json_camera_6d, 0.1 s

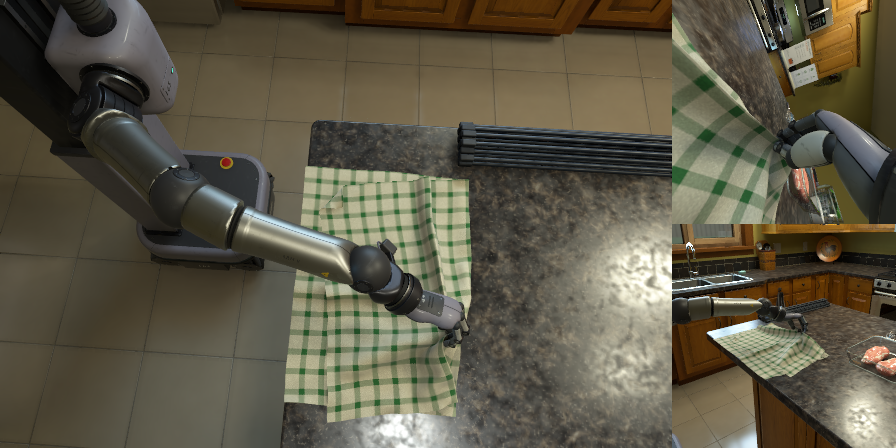R 184 176 772, 26 66 70, 92 4 -38, 0, tips 14 43 101, 19 49 106, 5 47 105, -11 42 102. Camera 1767, 0 -33 -95
{"arm": {"position": [0.184, 0.176, 0.772], "rotation": [0.281, -0.751, 0.598, 0.923, 0.040, -0.384], "gripper": 0.000, "thumb": [0.014, 0.043, 0.101], "index": [0.019, 0.049, 0.106], "middle": [0.005, 0.047, 0.105], "ring": [-0.011, 0.042, 0.102]}}

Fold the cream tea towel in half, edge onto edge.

{"arm": {"position": [0.192, 0.186, 0.787], "rotation": [0.286, -0.750, 0.597, 0.917, 0.033, -0.398], "gripper": 0.000, "thumb": [0.018, 0.071, 0.080], "index": [0.016, 0.024, 0.093], "middle": [0.004, 0.036, 0.099], "ring": [-0.011, 0.043, 0.102]}}
